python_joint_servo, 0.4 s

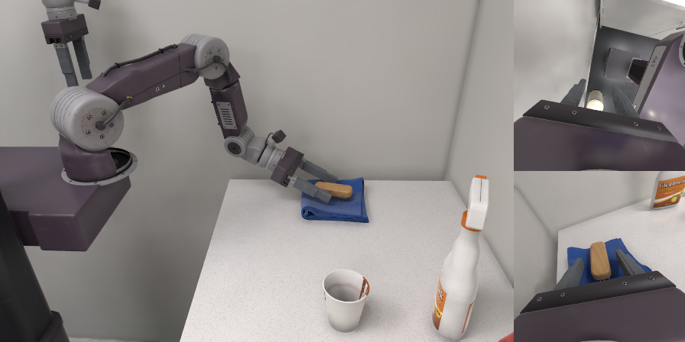R joints 41 72 96 -111 61 -12, 282 -659 956, -22 -89 -41, -97 24 0, 73. L joints -40 13 88 0 79 128, 331 -39 1242, 0 0 -100, -100 2 0, 59. Torso joints 780. Camera -630 -597 1529, 86 11 -49, 10 -99 -5
right.servo_j([0.710, 1.255, 1.679, -1.945, 1.064, -0.213])
right.gripper.move(0.073)
left.servo_j([-0.690, 0.228, 1.529, 0.004, 1.383, 2.235])
left.gripper.move(0.059)
torso.move(0.780)

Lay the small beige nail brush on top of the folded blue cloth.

right.servo_j([0.661, 1.060, 1.841, -1.879, 1.063, -0.252])
